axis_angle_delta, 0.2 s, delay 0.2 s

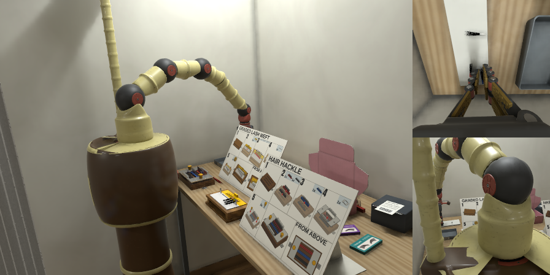R 668 394 32, 0 0 -100, -97 -25 0, 9. Base. Camera 93 -1473 662, 17 95 -25, 98 -20 -9

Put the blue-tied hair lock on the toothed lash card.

position: 0.0 0.0 1.8; gripper: 0.0
base: 0.0 0.0 0.0
